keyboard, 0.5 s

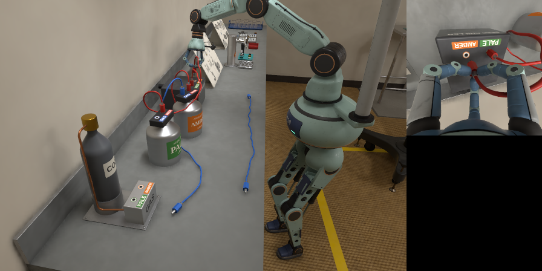R -44 493 1472, -10 95 -30, -64 -29 -71, 13, tips 0 -15 132, 12 7 132, -12 8 131. Base. Camera 1516, 0 53 85, 100 -1 0

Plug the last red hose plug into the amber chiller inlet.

> f11 x13 thumb 0 3 -2 index 1 -3 2 middle -1 -2 1
